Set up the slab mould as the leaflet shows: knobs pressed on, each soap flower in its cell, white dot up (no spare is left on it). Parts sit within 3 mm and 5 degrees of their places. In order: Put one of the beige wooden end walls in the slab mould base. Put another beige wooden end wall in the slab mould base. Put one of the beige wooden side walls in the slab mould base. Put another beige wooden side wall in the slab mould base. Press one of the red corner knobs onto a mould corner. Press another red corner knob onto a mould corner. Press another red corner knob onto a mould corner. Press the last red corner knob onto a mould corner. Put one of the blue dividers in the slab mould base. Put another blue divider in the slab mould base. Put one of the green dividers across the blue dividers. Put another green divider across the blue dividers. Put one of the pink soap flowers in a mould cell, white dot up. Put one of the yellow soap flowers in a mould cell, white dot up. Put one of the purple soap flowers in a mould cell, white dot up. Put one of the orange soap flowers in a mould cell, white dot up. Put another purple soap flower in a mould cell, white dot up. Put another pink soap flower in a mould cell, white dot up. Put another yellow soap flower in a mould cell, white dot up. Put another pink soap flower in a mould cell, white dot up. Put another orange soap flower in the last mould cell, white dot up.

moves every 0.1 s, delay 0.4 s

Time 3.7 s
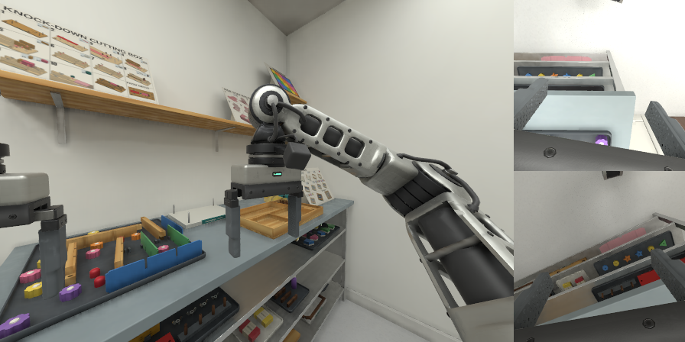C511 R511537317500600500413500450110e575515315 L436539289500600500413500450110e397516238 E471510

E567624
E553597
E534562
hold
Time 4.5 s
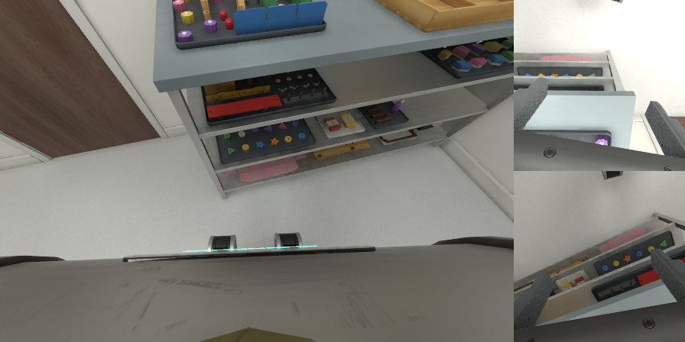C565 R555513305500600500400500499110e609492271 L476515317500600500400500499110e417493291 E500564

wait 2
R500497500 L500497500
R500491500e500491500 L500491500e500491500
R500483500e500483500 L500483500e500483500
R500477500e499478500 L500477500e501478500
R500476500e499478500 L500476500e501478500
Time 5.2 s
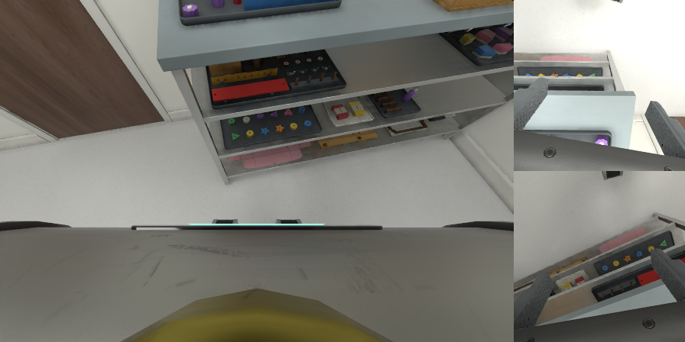C565 R555513304500600500400500500110e610491271 L476515317500600500400500500110e417493292 E500565

R500477500e499478500 L500477500e501478500
R500478500e500479500 L500479500e500479500
R500479500e500479500 L500479500e500479500
R500481500e500480500 L500480500e500479500
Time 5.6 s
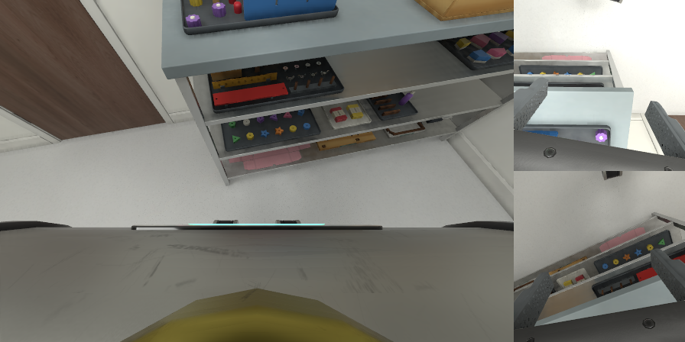C565 R555512304500600500400500500110e609490271 L476514318500600500400500500110e417491292 E500565

R500481500e500480500 L500480500e500480500
R500481500e500481500 L500482500e500481500
R500485500e501483500 L500486500e498483501
Re502490500 Le498490501
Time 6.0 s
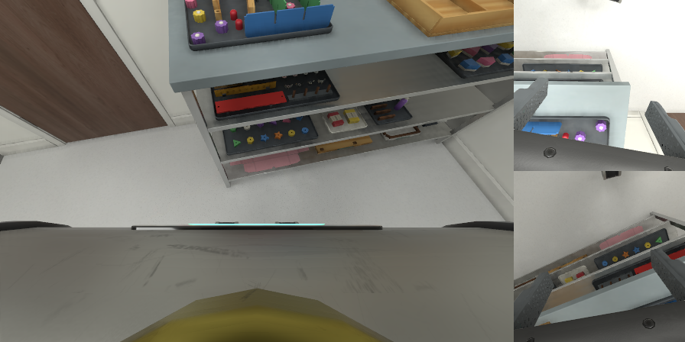C565 R555511304500600500400500500110e609490271 L476513317500600500400500500110e418491292 E500565

L500499500
hold
hold
hold
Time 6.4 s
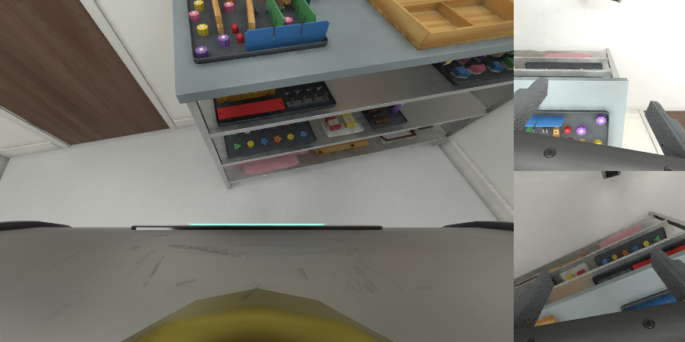C565 R555513304500600500400500500110e610491271 L476515317500600500400500500110e417492292 E500565

hold
B500500492
B500500478
L501500500 B500500462
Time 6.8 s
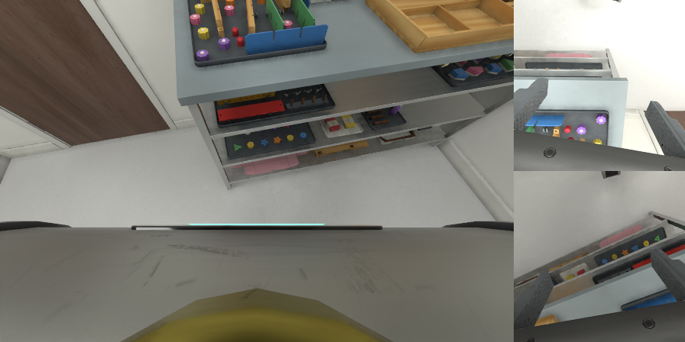C565 R555513304500600500400500500110e610492271 L476515317500600500400500500110e417493292 E500565

L502500500 B500500448
R501500499 B500500438
B500500433
B500500433
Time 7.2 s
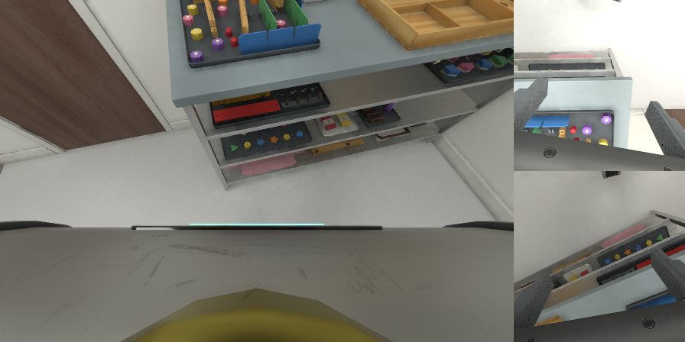C565 R555513304500600500400500500110e610491271 L476515317500600500400500500110e417493292 E500565

B500500438
B500500447
B500500459
B500500474
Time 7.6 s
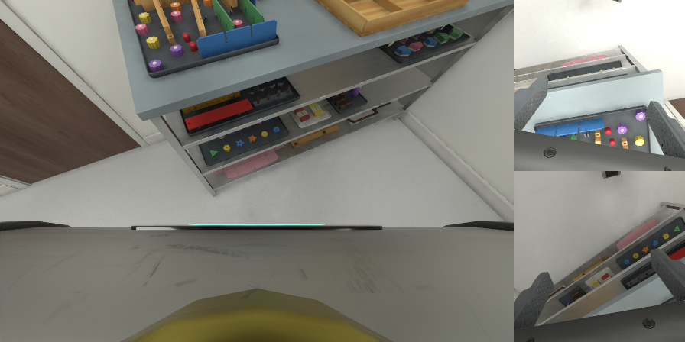C565 R555513304500600500400500500110e609492273 L476515317500600500400500500110e415493290 E500565

B501500489
R499499501 L498500500 B505500493
B512500487
L500500501 B520500476
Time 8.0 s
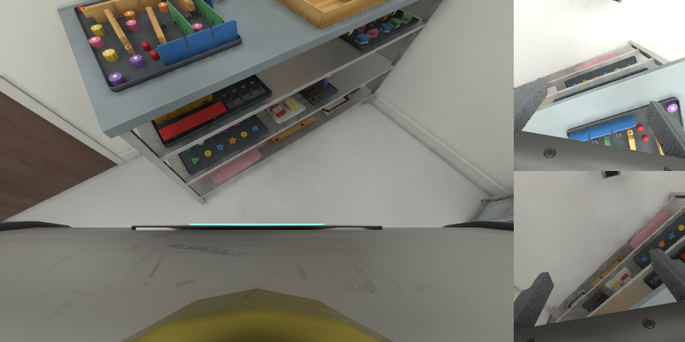C565 R555513304500600500400500500110e610492271 L476515317500600500400500500110e417493292 E500565

R501501501 B528499465
L501500501 B535498456
B542498448
B547498441
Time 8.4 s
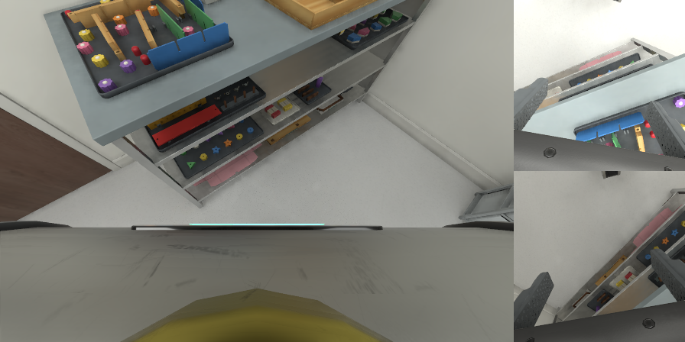C565 R555513304500600500400500500110e610491271 L476515317500600500400500500110e417493293 E500565

L501500501 B552497434
R501500500 B557496429
B560496425
B562495423
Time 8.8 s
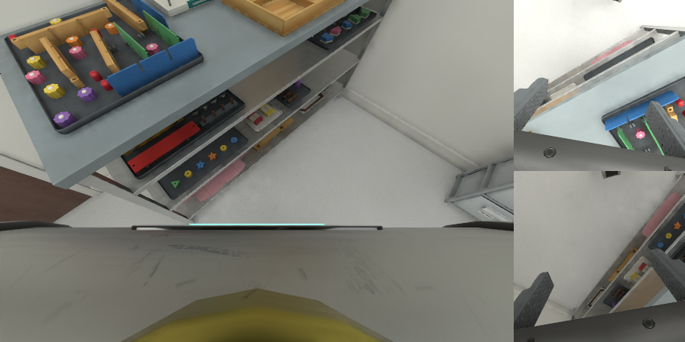C565 R555513304500600500400500500110e610492271 L476515317500600500400500500110e417493292 E500565

B563495421
B564495420
B563496421
B561496424
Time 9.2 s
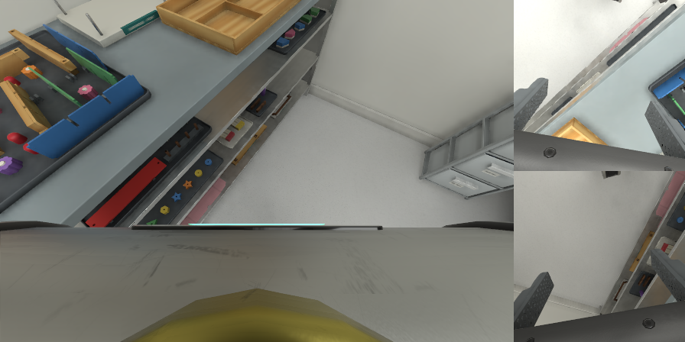C565 R556513304500600500400500500110e610492270 L477515318500600500400500500110e418493292 E500565

B558496428
B554496432
B549497438
R500500499 L500500499 B544498445
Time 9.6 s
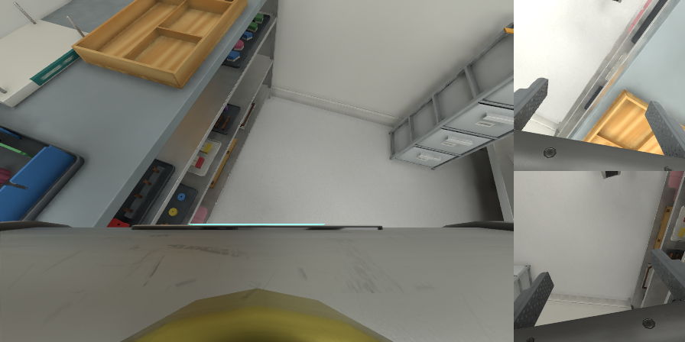C565 R556513304500600500400500500110e610492270 L477515318500600500400500500110e418493292 E500565

B538498453
B531499461
B523499470
B516500480
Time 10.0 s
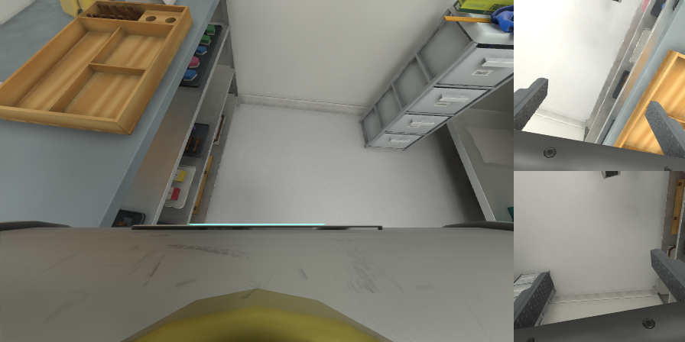C565 R555513304500600500400500500110e610492270 L477515317500600500400500500110e417493292 E500565

R499500500 B508500490
L499500499
R499499499
hold
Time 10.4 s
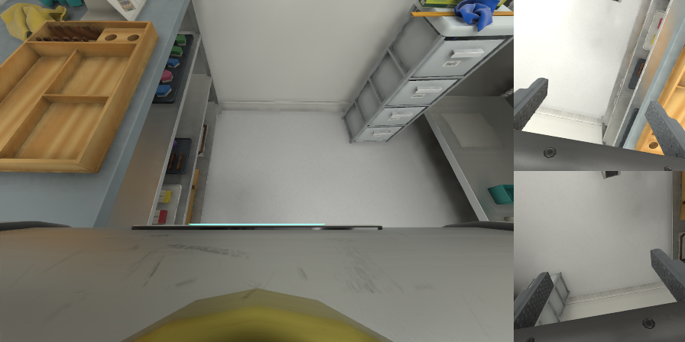C565 R555513304500600500400500500110e610492270 L476515317500600500400500500110e417493291 E500565

hold
hold
E508491
E530467
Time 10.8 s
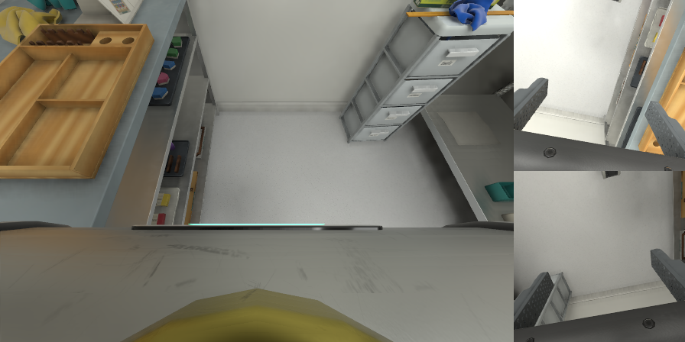C565 R555513304500600500400500500110e610491271 L476515317500600500400500500110e417493292 E500565

E560433
E590400
E610378
E617370
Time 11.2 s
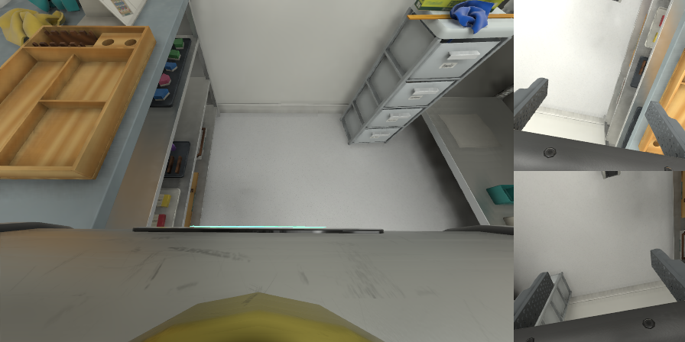C563 R558514302500600500400500504110e611492266 L480516318500600500400500503110e419494295 E502563

E609379
E588402
E556437
hold
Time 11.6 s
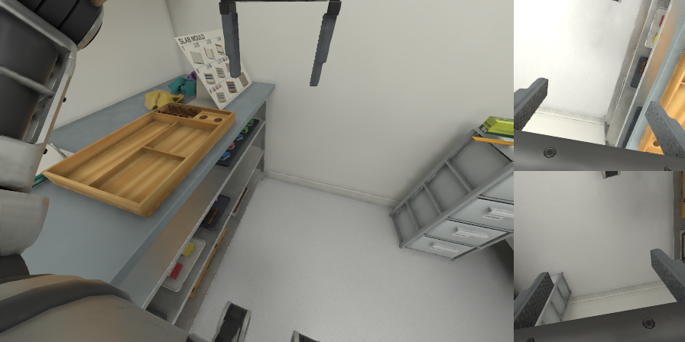C532 R586527262500600500413500550110e616506205 L524529312500600500413500550110e460507320 E530531

hold
hold
hold
hold
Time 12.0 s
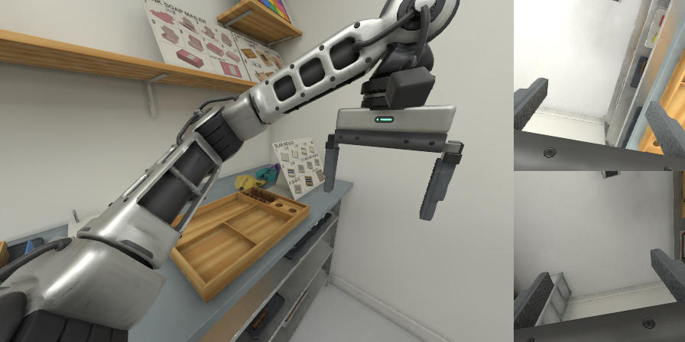C516 R592534241500600500428500569110e608513179 L544536305500600500428500569110e484514328 E544516

hold
E501500
E514501
E542504
E574507
E599509
E607509
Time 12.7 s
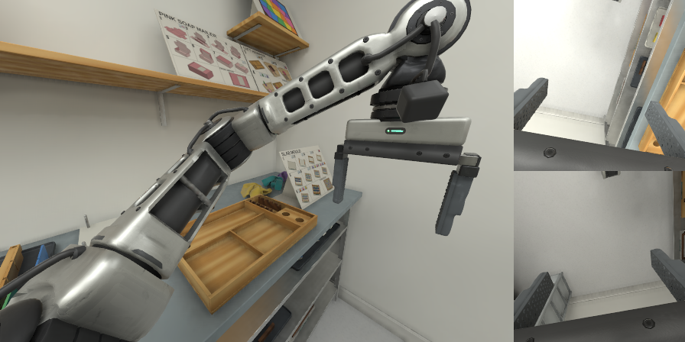C515 R592534239500600500429500571110e607513176 L546537304500600500429500571110e487514328 E546515

E596508
E566505
hold
hold
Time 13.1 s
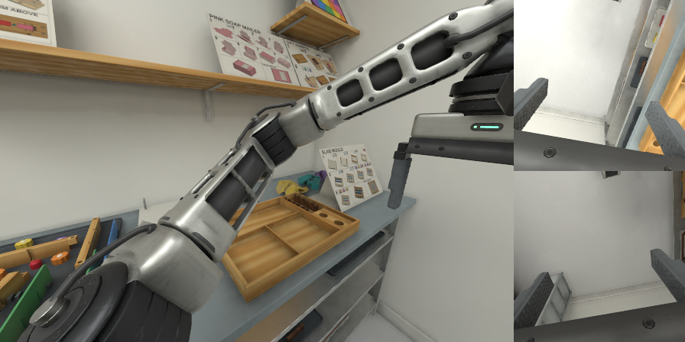C517 R592534210500600500454500589110e587512147 L568536286500600500454500589110e519513328 E563517

hold
hold
hold
hold
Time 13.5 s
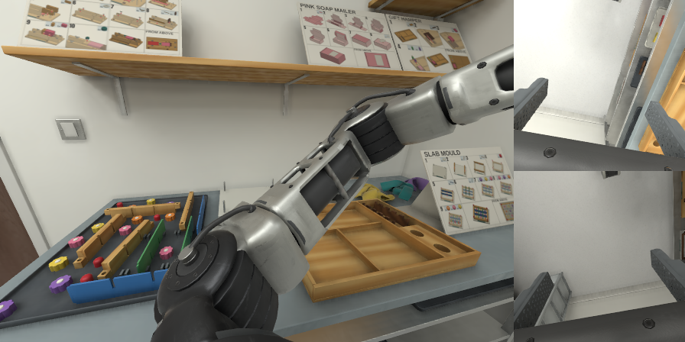C518 R585533185500600500481500598110e562512125 L583535265500600500481500598110e547513319 E579518

R500500500500485500500e500499500
R500500500500470500500e499499500
R500500500500458500500e500500500
R500500500500451500500e500500500
R500500500500448500500e500500500
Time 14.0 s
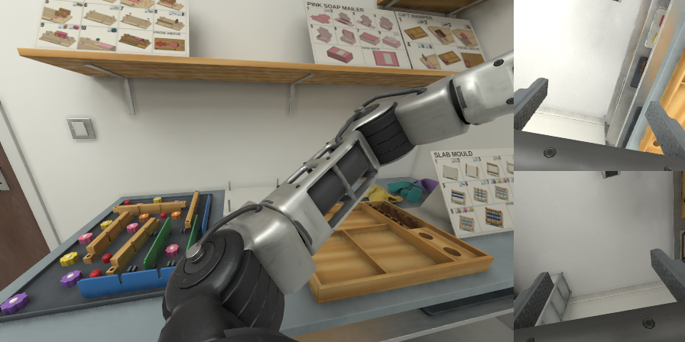C518 R585533185500600500473500596110e561512125 L583535264500600500481500598110e547513318 E580518

R499501501500460500500e500501500
R499501501500482500500
R500500500500496500500
hold
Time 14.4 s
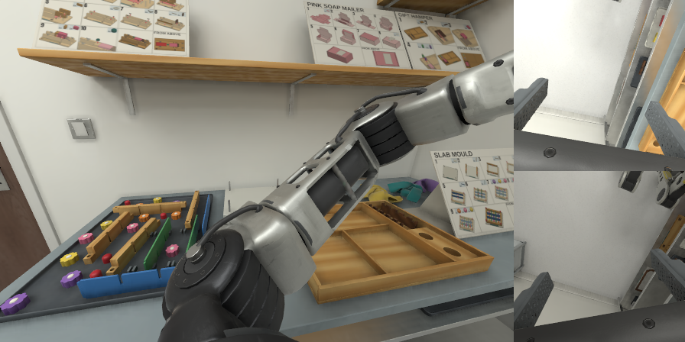C518 R584533185500600500413500550110e561511125 L583535264500600500481500598110e547513318 E580518

hold
R493512490494502503500e494497495
R486523479488504506500e487494492
R484527475486505508500e486494491
R484527475486505508500e488495493
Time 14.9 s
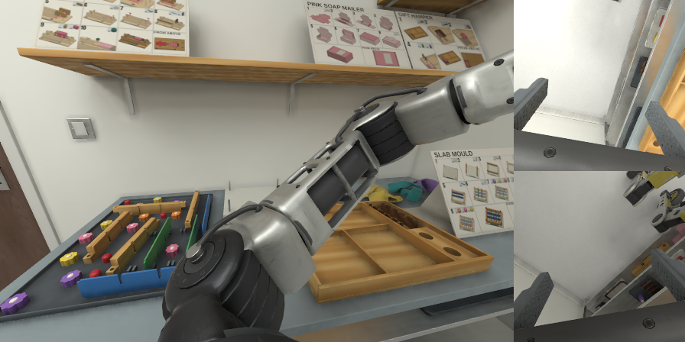C518 R584533185500600500409500542110e561512125 L583535264500600500481500598110e547513318 E580518

R485526475486504508500e489495495
R485526475486504508500e491496496
R484526476486505508500e494497497
R484524478487504507500e496498498
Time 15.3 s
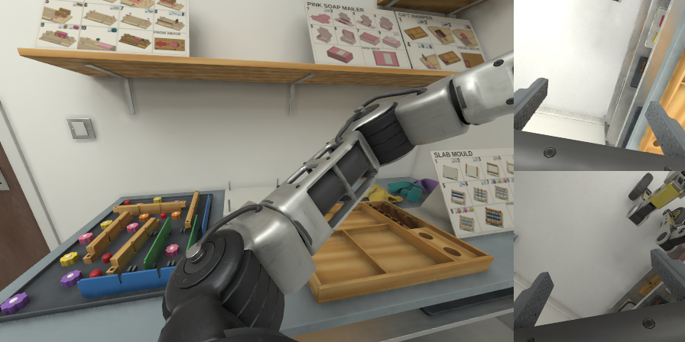C518 R579543176490598484412499547110e556510121 L583535264500600500481500598110e548513318 E580518

R490515486492502505500e498500499
hold
hold
hold
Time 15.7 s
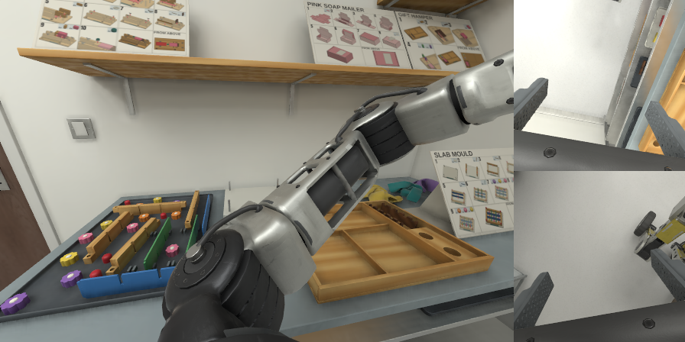C518 R572555165477591465415500553110e553508120 L583535264500600500481500598110e547513318 E580518

L498500503500492500500e492492504
L496501506500484500500e484484507
L496501508500482500500e481482508
L496501507500482500500e481482506
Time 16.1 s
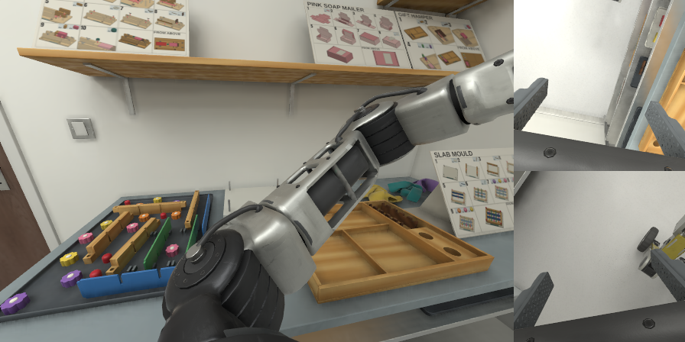C518 R570557163474588461416500554110e553508120 L583535264500600500481500598110e547513318 E580518

L497501507500481500500e481483504
L496501507500481500500e484487504
L496501508500481500500e489493505
L496501507500482500500
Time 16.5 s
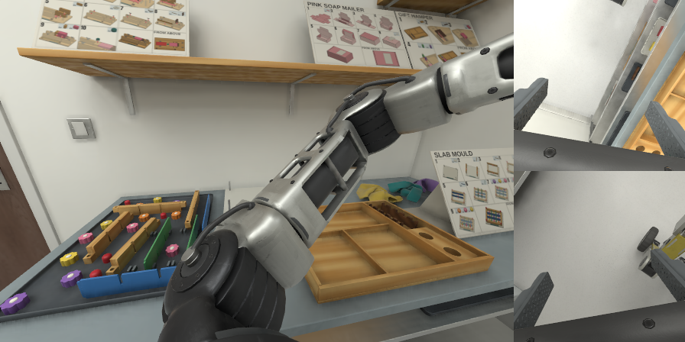C518 R570557163474588461416500554110e553508120 L582536267500600500460500592110e540506321 E580518

L497501507500482500500
L497501507500481500500
L496501507500481500500
L496501507500482500500
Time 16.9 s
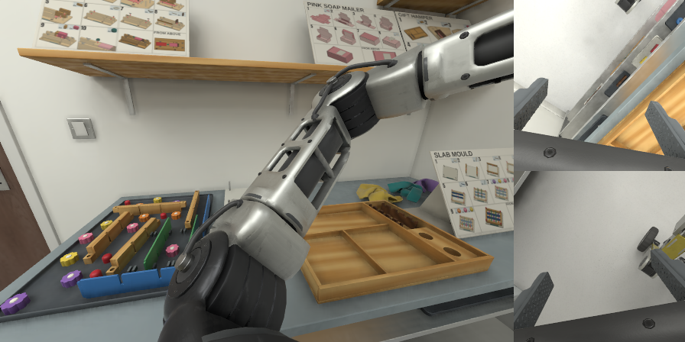C518 R570557163475588461416500554110e553508120 L580536271500600500433500574110e535502323 E580518

L496501507500482500500
L496501507500482500500e491496504
L496501507500481500500e490496504
L496501508500481500500e491498504
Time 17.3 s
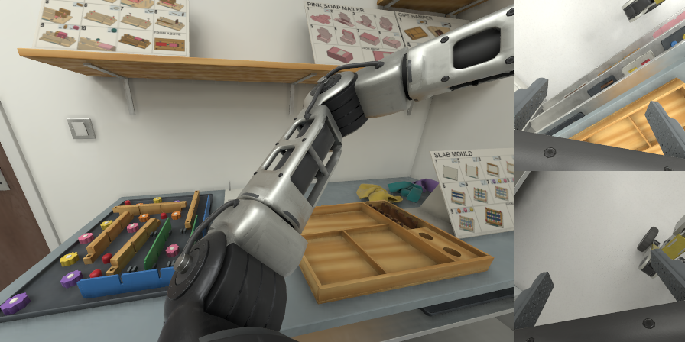C518 R570557163474588461416500554110e553508120 L578537273500600500417500555110e532502325 E580518

L496501508500482500500
L496501507500482500500
L496501507500482500500
L497501507500482500500
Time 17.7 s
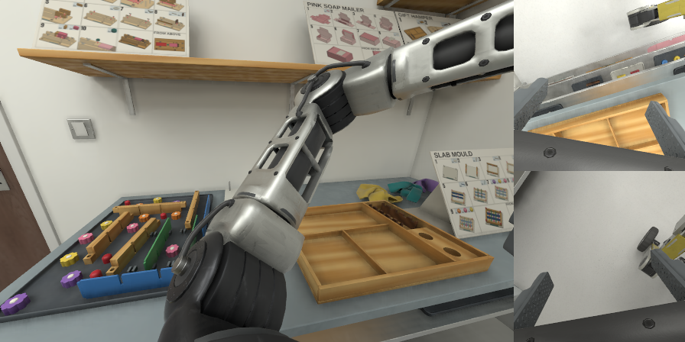C518 R570557163474588461416500554110e553508120 L576537276500600500404500529110e528501327 E580518

L497501507500481500500
L496501507500481500500
L496501507500482500500e491497503
L496501507500482500500e491496502
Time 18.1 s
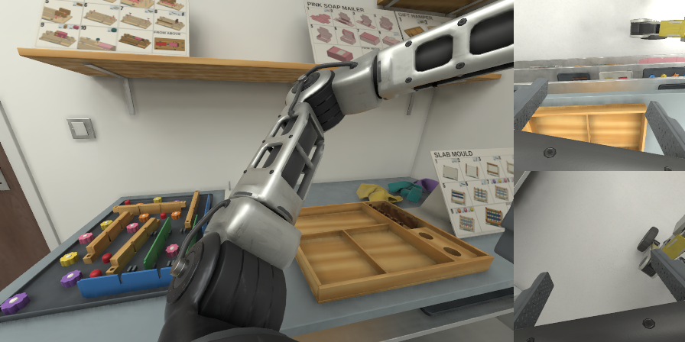C518 R570557163474588461416500554110e553508120 L574538280500600500400500498110e525500329 E580518

L496501507500481500500
L496501507500481500500
L497501507500482500500
L497501507500482501500
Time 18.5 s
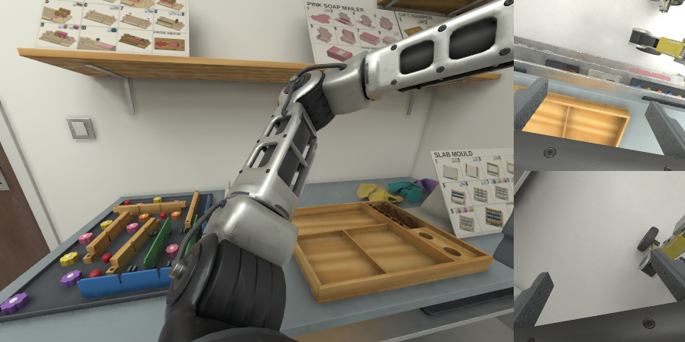C518 R570557163474588461416500554110e553508120 L573538283500600500404500473110e521500330 E580518

L496501507500482501500
L496501507500482500500
L496501508500481500500
L496501508500481500500
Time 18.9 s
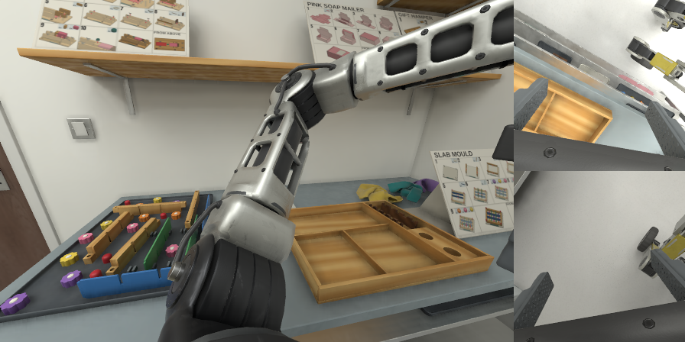C518 R570557163474588461416500554110e553508120 L571539286500600500417499444110e518500332 E580518

L496501507500482500500
L496501507501482500500
L497501507501482500500
L497501507500481500500
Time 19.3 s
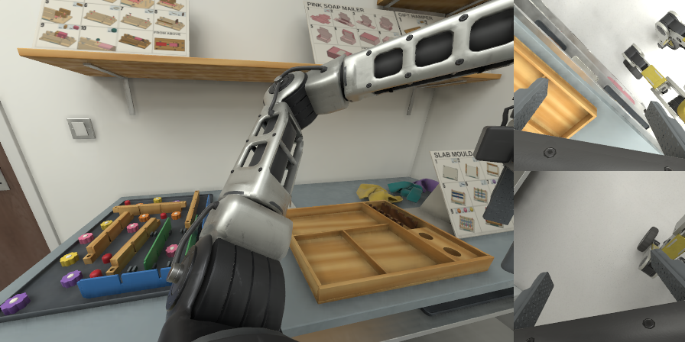C518 R570557163474588461416500554110e553508120 L569539289500600499436499423110e515500334 E580518

L496501508500481500500
L496501508500482500500
L496501507500482500500
L496501507500482500500e496505505
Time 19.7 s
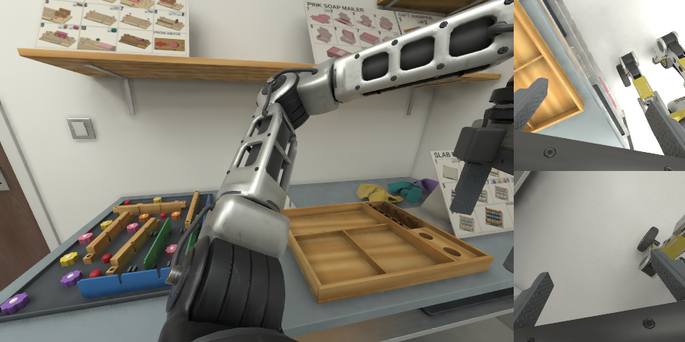C518 R570557163474588461416500554110e553508120 L568540292500600500460500408110e512500335 E580518

L496501507500481500500e497506505
L497501507500481500500
L496501507500482500500
L496501507500483500500
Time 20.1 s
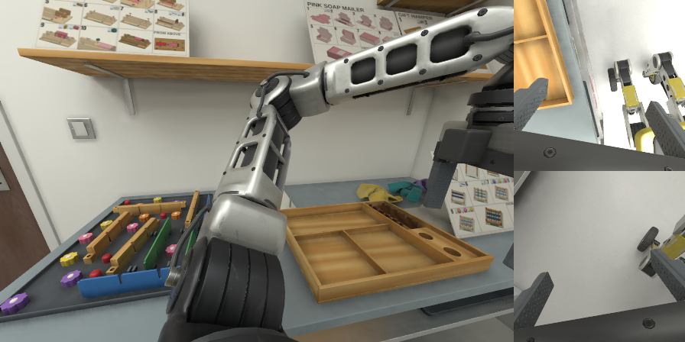C518 R570557163474588461416500554110e553508120 L566540295500600500484500401110e509502337 E580518

L498501505500489500500
hold
hold
B499500500
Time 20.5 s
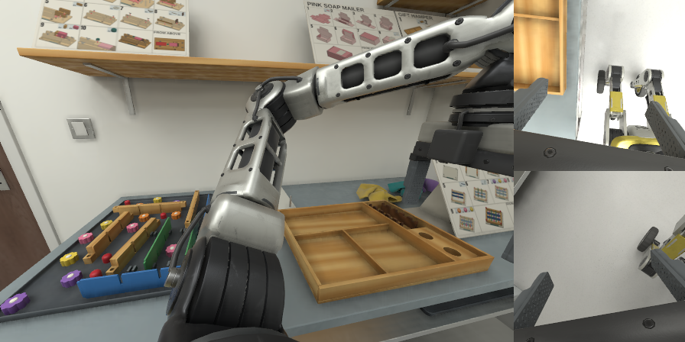C518 R570557163474588461416500554110e553508120 L564540298500600499512499401110e506503339 E580518

B493500500
B483500500
B470500500
L498499499 B459500501
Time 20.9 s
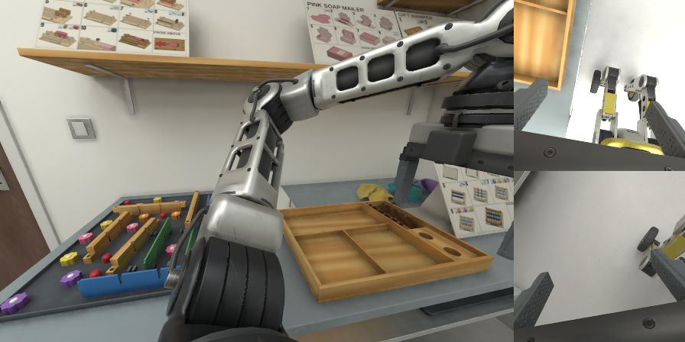C518 R570557163474588461416500554110e553508120 L564541299500600499519499402110e506503339 E580518

B450500501
B443500500
B438500500
B436500501
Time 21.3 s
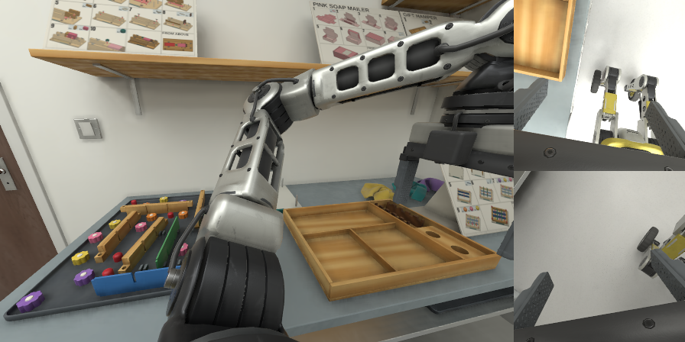C518 R570557163474588461416499554110e553508120 L564541299500600499519499402110e506503339 E580518

B437500501
B441500500
B447500500
B454500500
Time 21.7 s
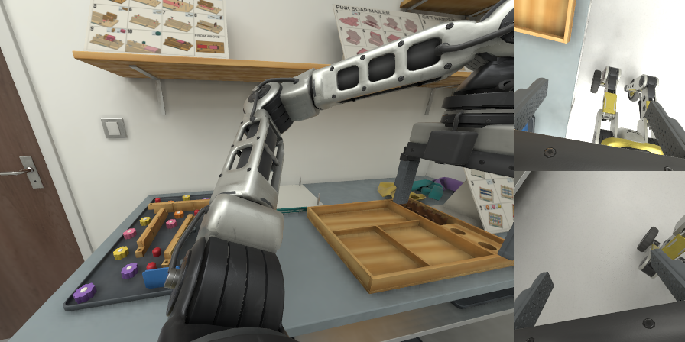C518 R570557163474588461416500554110e553508120 L564541299500600499519499402110e506503339 E580518

B463500501
B474500501
B487500500
L502501500500500501500 B498500503
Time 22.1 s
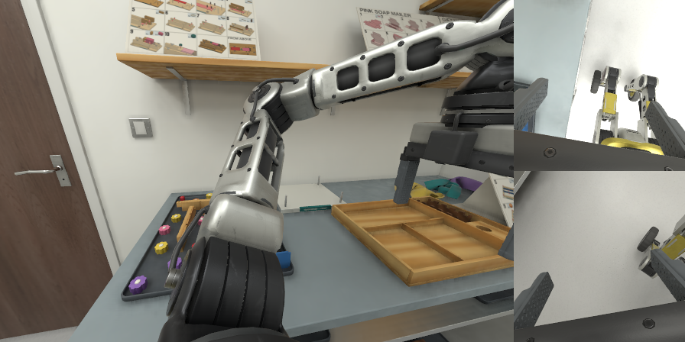C518 R570557163475588461416500554110e553508120 L564540299500600499519499402110e506503339 E580518

B505500513
B509500528
L499500501 B512500542
R500500501 L499500502 B514501554
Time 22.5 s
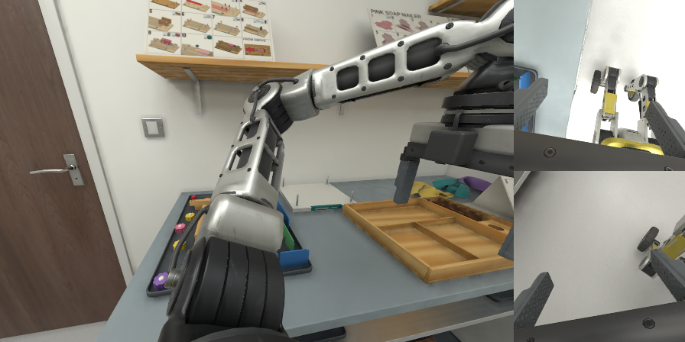C518 R570557163475588461416500554110e552508119 L564541299500600500519500402110e507503339 E580518

R501500501 B517501563
B519501569
B520501572
B520502571
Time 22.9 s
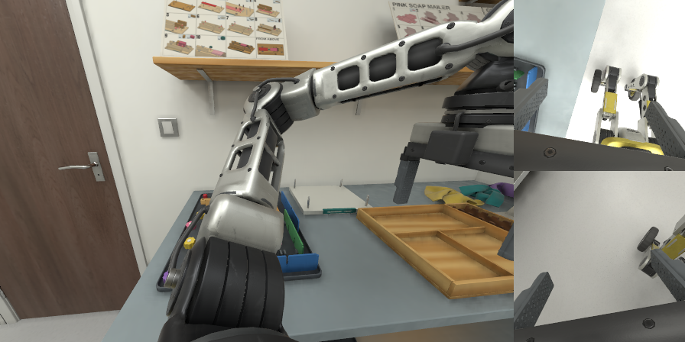C518 R570557163474588461416499554110e549508118 L564541299500600500519500402110e508503338 E580518

B519502568
B517501561
B515500552
B512500540
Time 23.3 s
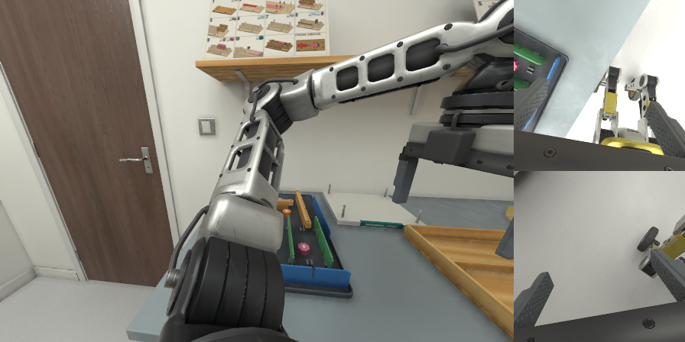C518 R571557163474588461416499554110e553508120 L564541299500600499519499402110e506503339 E580518

B507500527
B503501512
R498500499 L500499498 B501500502
B502500497
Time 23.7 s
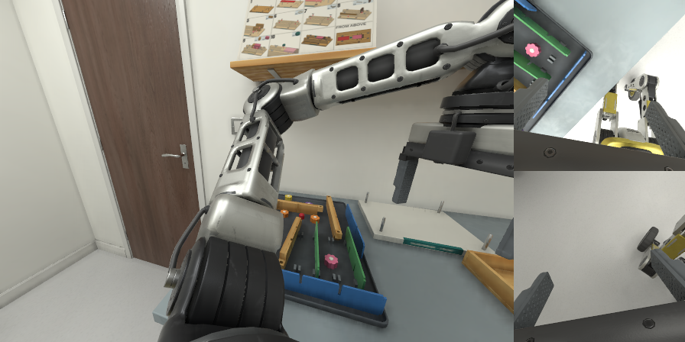C518 R571557163474588461416499554110e553508120 L564541299500600499519499402110e506503339 E580518

B504500495
B506500494
B507500493
L500500500 B508500492
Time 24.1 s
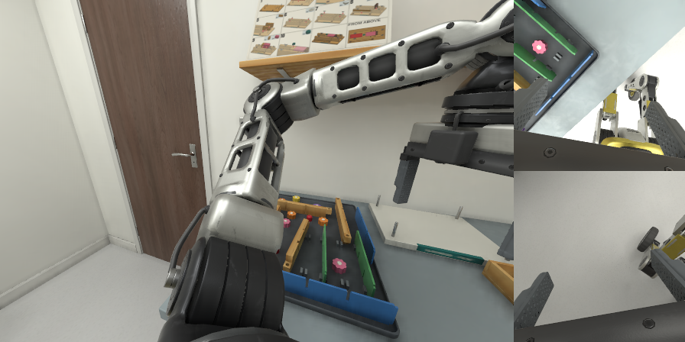C518 R570557163474588461416500554110e553508120 L564540299500600500519500402110e507503339 E580518

B509500491
B510500490
B510500490
B510500490
